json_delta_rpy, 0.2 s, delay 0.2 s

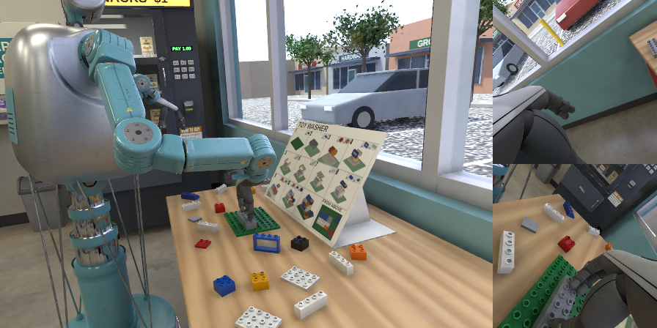R 299 -454 40, 2 1 -100, 44 90 2, 48, tips 16 16 124, 21 79 125, 4 79 125. L 396 104 242, 0 0 -100, -100 0 0, 96, tips 15 12 123, 21 -106 124, 4 -106 125. Base. Camera -250 -1079 385, 65 72 -24, 73 -68 -7

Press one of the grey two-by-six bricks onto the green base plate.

{"right": {"position": {"x": 0.1, "y": -0.5, "z": 4.3}, "grip": 0.57}}
